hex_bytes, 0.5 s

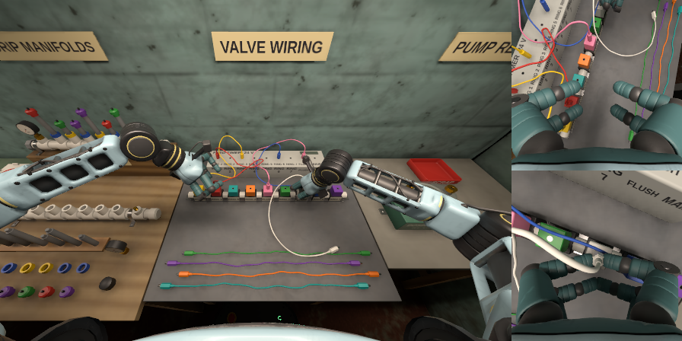R 182 531 364, -10 95 30, 93 -1 36, 5, tips 19 -9 105, 19 12 105, -19 4 106, -19 -5 106. L -111 401 310, 57 81 15, 26 0 -97, 37, tips 19 27 111, 19 -27 111, -19 -27 111, -19 27 111. Base. Head 0 49. Camera 591, 0 75 66, 100 0 0

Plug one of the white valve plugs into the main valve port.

8418047487F67F080EFFF8008008008008008008008008008008008008007F7806800800800AB8800800800800800800800800800800800800800800800800800
